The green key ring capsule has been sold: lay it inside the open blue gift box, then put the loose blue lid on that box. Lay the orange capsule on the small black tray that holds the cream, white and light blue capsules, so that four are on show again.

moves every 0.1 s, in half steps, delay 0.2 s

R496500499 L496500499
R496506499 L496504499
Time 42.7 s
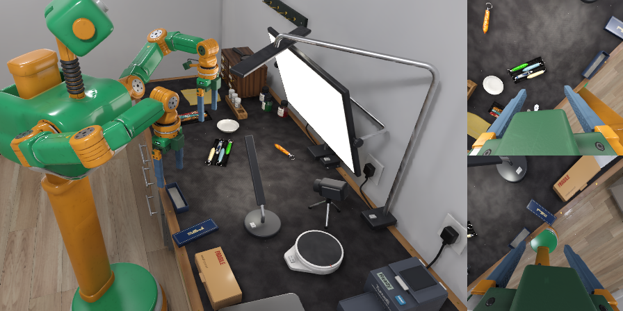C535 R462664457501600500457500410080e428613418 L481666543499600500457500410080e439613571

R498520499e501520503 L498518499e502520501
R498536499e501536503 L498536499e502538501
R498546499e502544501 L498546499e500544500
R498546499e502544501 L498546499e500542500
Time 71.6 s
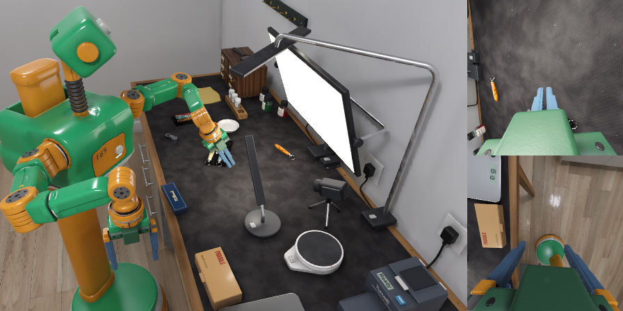C535 R450678395501600499406500467080e400633390 L505708528545588511424545452005e454649566

L583492571509500476504
L583492569509498476504
L583494569511498476504
L583494571511500476500
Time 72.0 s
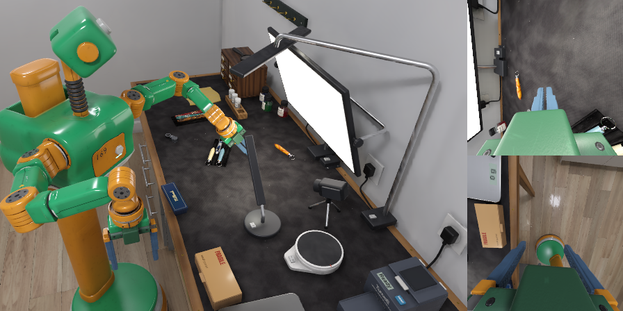C535 R450678395501600499406500466080e400633390 L524707543559579516433559455005e452649568

L581496568512500474500
L580500568512500473500
L568506559512500474500
L547506541509500480503
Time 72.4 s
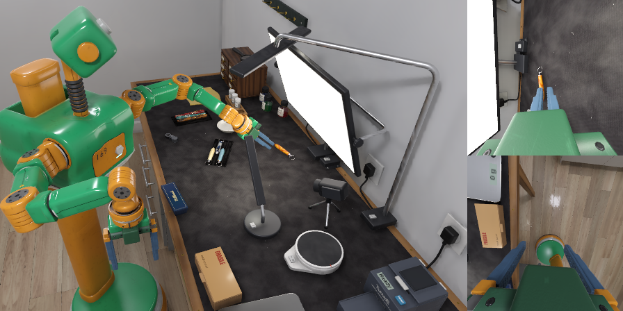C535 R450678395501600499406500466080e400633390 L543707558571567521444572459008e455652565

L527504525507500486503e516512480
L510500512505500493503
L501496503503500497495
L498500499
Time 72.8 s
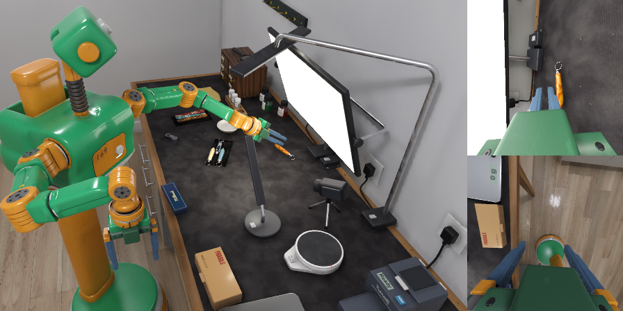C535 R450678395501600499406500466080e400633390 L555709567580555525455582464011e460656560

hold
hold
L497498501
hold
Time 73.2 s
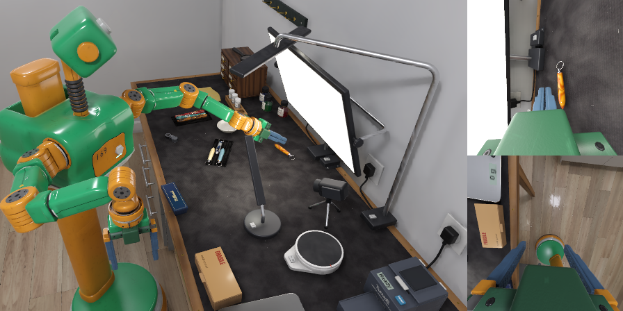C535 R450678395501600499406500467080e400633390 L555709568581553525456583465002e460656560

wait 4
L497498497
hold
L496496499
hold
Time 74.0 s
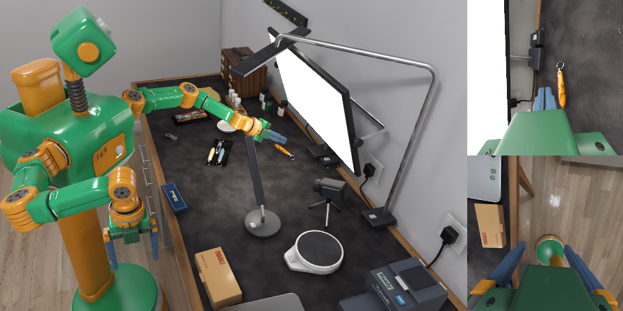C535 R450678395501600499406500467080e400633390 L555709568581553526456583465002e460656560

hold
L512510509501502496500
L524522515502502494500
L520530514
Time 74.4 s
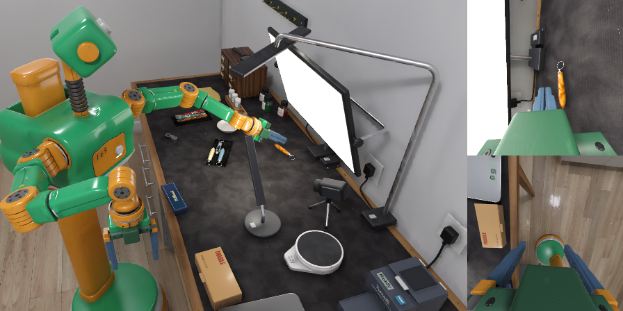C535 R450678395501600499406500466080e400633390 L555708568581553526456583465002e460656560

L512532509503500499500
L497524501499500502500
L484514490496500505500
L478506485495500507500
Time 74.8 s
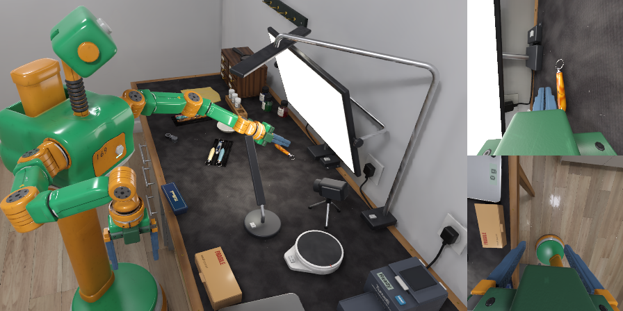C535 R450678395501600499406500466080e400633390 L560715571582551525458584467002e464662552

L478500485496500505500
L484502490497500503500
hold
hold
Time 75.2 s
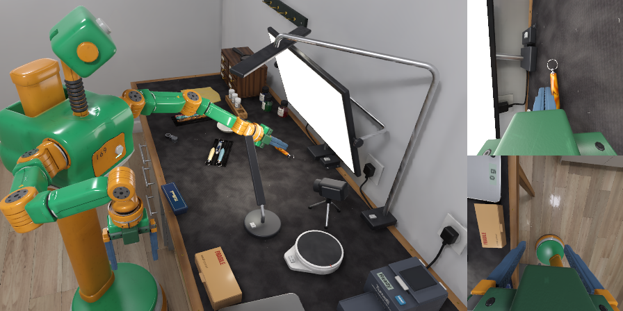C535 R449678395501600499406500467080e400633390 L557716568580555524455582465001e463660555

hold
hold
L488502493499500502500
L480496486
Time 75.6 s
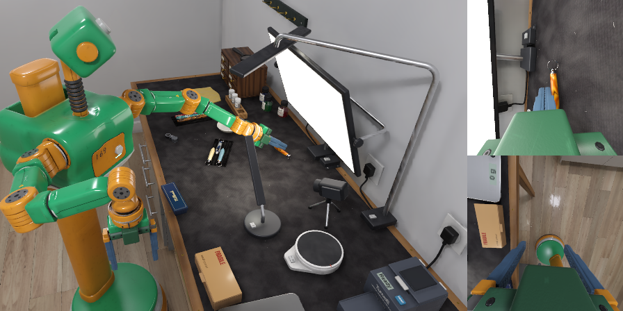C535 R449678395501600499406500466080e400633390 L556716568580555523455582464000e463660555

L476494483
L478494484
L485488488
L493484495
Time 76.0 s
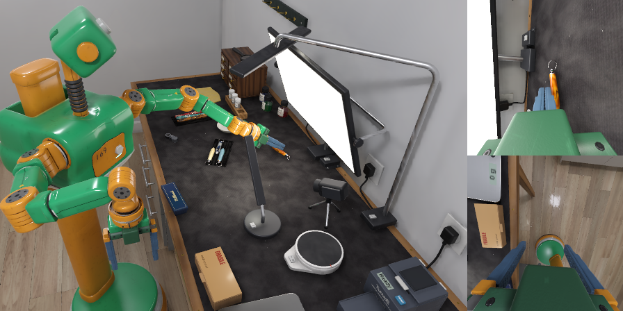C535 R450678395501600499406500466080e400633390 L553715566580555524454581464001e460658559

L507490509
L521498518
L516502514
hold
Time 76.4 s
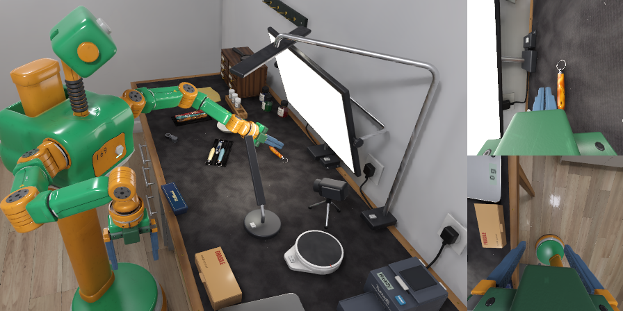C535 R450678395501600499406500467080e400633390 L553713565580556523454581464002e459657560

hold
hold
L494512498501508503500
L491528495502514507500
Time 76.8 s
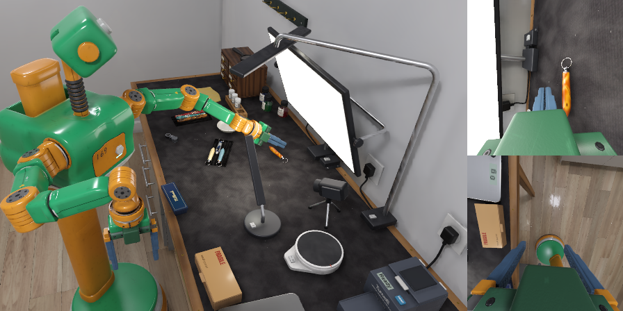C535 R450678395501600499406500466080e400633390 L555713567580556523454581464002e461658558

L488520491502512507500
L484504492502508505500
L478494490
L474490484
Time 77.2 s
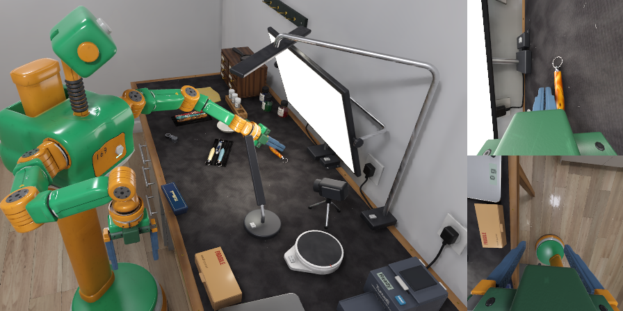C535 R450678395501600499406500467080e400633390 L554717566579559518448579468002e461658558

L470488483
L470488483
L472490483
L475492487
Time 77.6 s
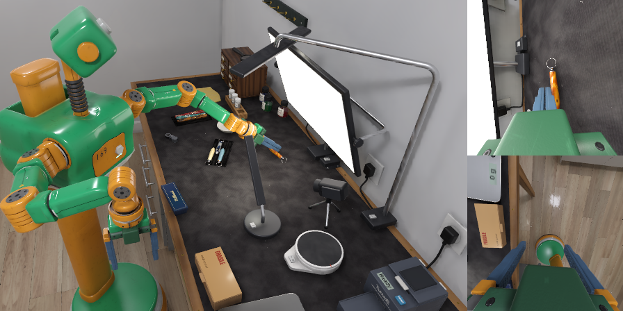C535 R450678395501600499406500467080e400633390 L549715564579559517447579470002e457656563

L484494492
L495496496
L511500504502502507500
L524502509503502514500
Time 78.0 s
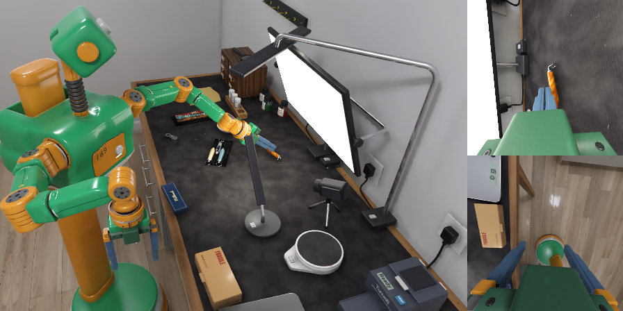C535 R450678395501600499406500467080e400633390 L544713561579559517447579469002e454654565

L519500507503502510500
hold
hold
hold
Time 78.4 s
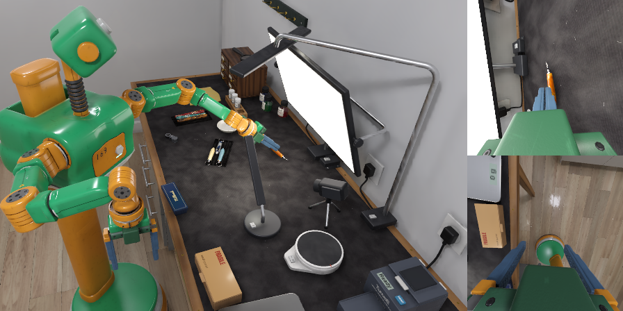C535 R450678395501600499406500466080e400633390 L548714562575564517441576472002e458655563

L504494512501498492500
L514492524501498485500
L525502524499498485500
L528514521500498487500
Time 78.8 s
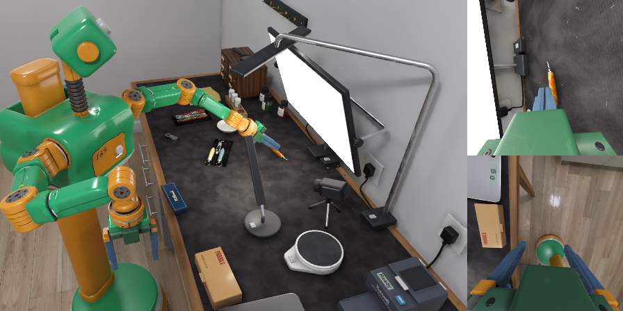C535 R450678395501600499406500467080e400633390 L549713564576562518443577472002e457655563

L519520511
L503520503
L492512497
L488502493
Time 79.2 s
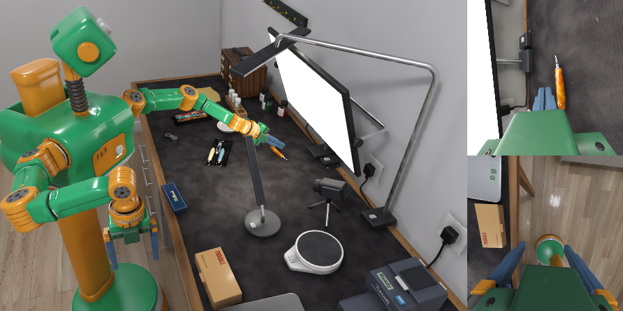C535 R450678395501600499406500466080e400633390 L555716568581556518450582471002e460659559

L481494489
L479492488
L491498497
L505506504
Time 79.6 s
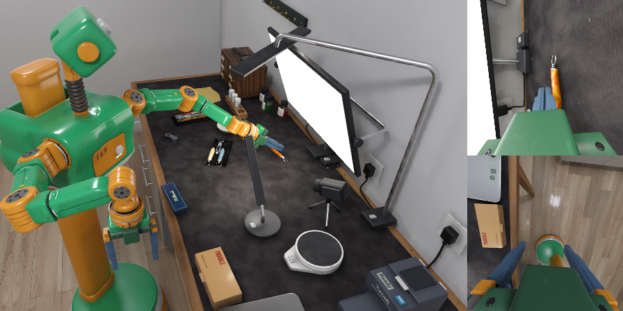C535 R450678395501600499406500467080e400633390 L553717567581556519450582471002e459659560

L502504501
L489500494
L481494489501500498500
L476490485
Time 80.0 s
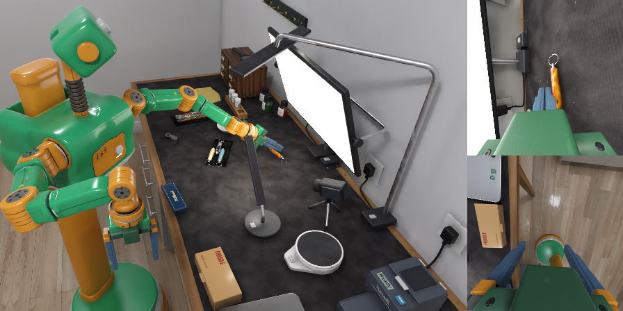C535 R450678395501600499406500466080e400633390 L552718567581556519450582471001e459660560

L473492486
L473492486
L475494487
L478494485
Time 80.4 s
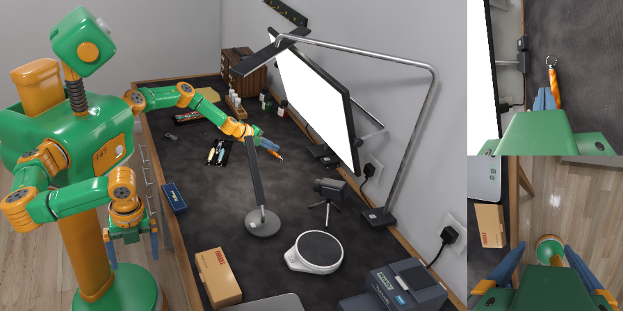C535 R450678395501600499406500467080e400633390 L548716564581555519451582471001e456657563

L479494488
L479494488
L481498489
L484498492
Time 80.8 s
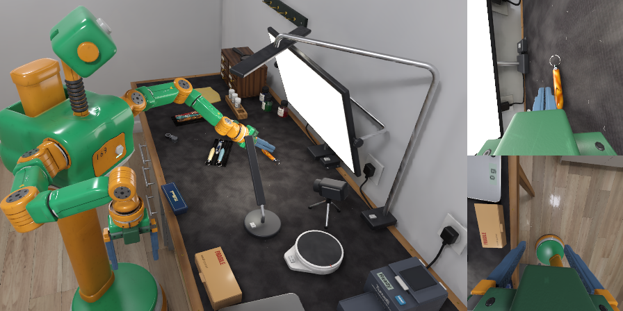C535 R450678395501600499406500467080e400633390 L543715562581555519451582471002e453655566

L488492493
L488486493499500502500
L492486497496500511500
L497490501491500520506
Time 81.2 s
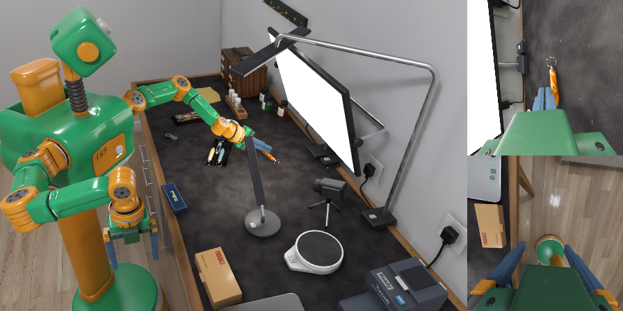C535 R450678395501600499406500467080e400633390 L540714560581555519451582471002e452653567

L497492501488502526500
L496494500487502529507
L492498499487502529500
L491502497487502529505
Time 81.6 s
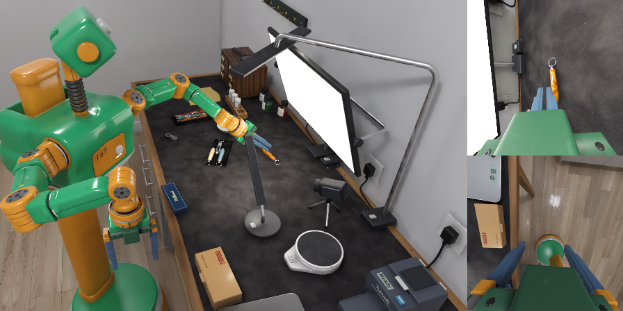C535 R450678395501600499406500466080e400633390 L539712560573567515440573467005e452651568

L491502497486502531500
L491502497488504532505
L491500497490504526500
L492500497490502522500
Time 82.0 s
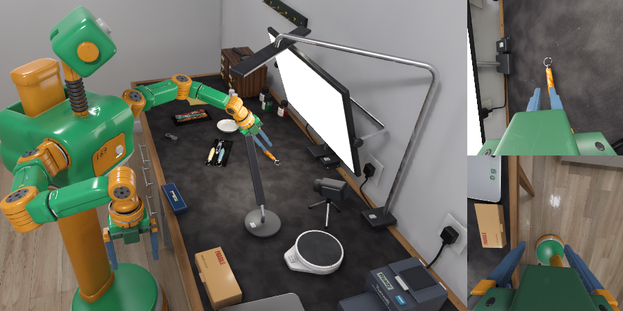C535 R450678395501600499406500466080e400633390 L538712560556583507425554461017e455652565

L494500498495500513500
L496498499499500504500
hold
hold
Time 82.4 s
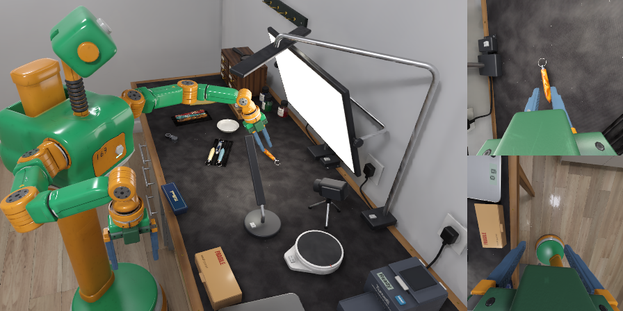C535 R450678395501600499406500466080e400633390 L537712559541591500417538460022e461653559

hold
L498502499500498500500
L500506496496494500500
L500508494493490502500
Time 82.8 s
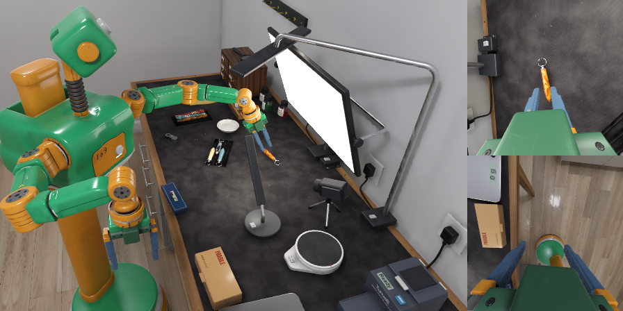C535 R450678395501600499406500467080e400633390 L537712559541591500417538460022e461653559

L500510496493490502500
L501508496493490502500
L502508494494492500500
L502508494
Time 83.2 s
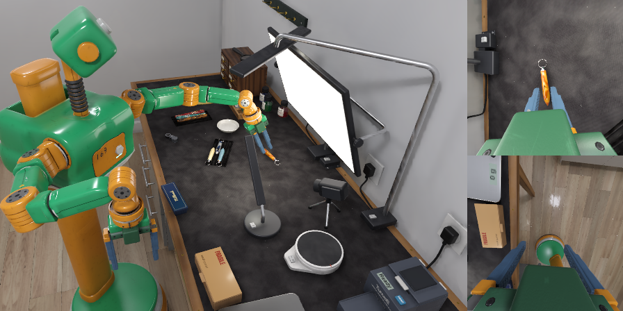C535 R450678395501600499406500466080e400633390 L538714559540592498419534452022e462654558

L502506494
L504504495500500500500
L504506495
L502506494
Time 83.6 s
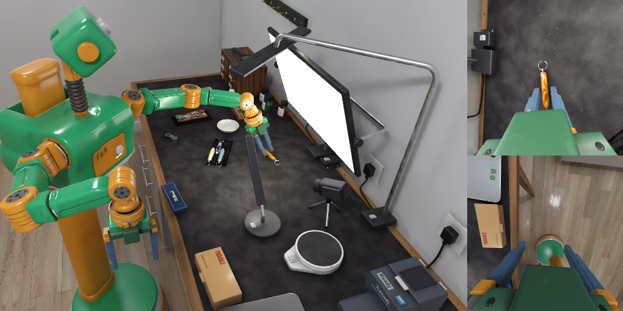C535 R450678395501600499406500466080e400633390 L539716558540592497420533449022e464655556

L501506496
L501506496
L502506494
L502506494
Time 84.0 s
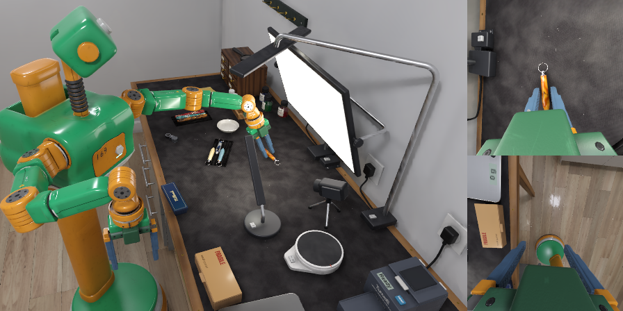C535 R450678395501600499406500466080e400633390 L540718557540592497420533449022e465656553

L496498499
hold
hold
hold
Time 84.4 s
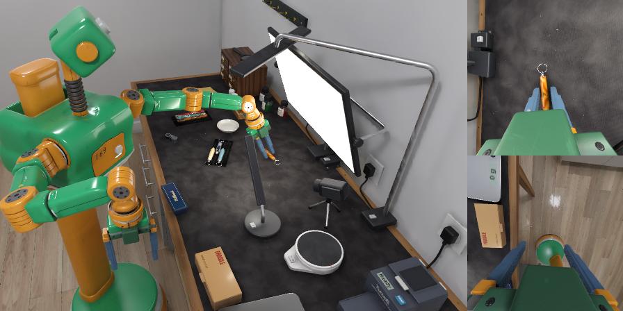C535 R450678395501600499406500467080e400633390 L540718557540592497420533450022e466656552

hold
hold
hold
L496498499500500500497
hold
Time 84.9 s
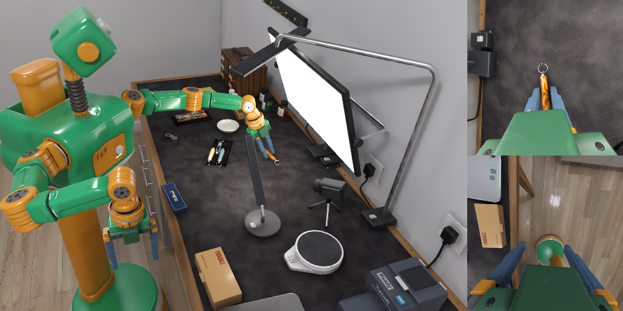C535 R450678395501600499406500467080e400633390 L540718557540592497420533449022e466656553

L496498499500500500497
hold
L496500499500500500497
hold
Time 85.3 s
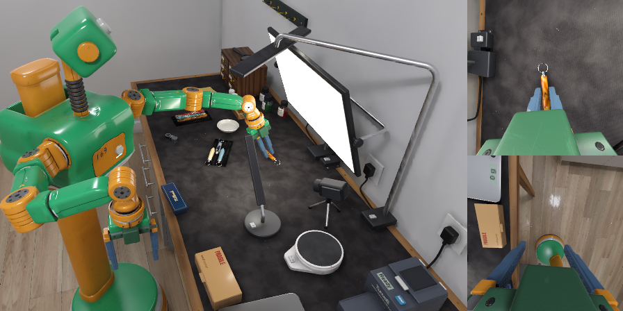C535 R450678395501600499406500466080e400633390 L540718557540592497420533449016e466656553

L496500499500500500497
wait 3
L487478500499490502500
L476456502499478502500
L466444505497468501500
